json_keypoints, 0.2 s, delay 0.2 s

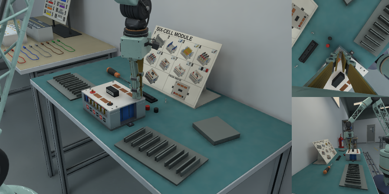R 216 -630 115, -1 0 -100, -56 83 0, 11. Camera -680 3 668, 71 -53 -46, -60 -80 0
{"arm": {"points": [216.9, -629.7, 234.9, 224.8, -642.9, 114.9, 207.5, -617.2, 114.9]}}

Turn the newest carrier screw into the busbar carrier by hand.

{"arm": {"points": [203.8, -626.4, 234.7, 212.0, -639.5, 114.7, 194.7, -613.8, 114.7]}}
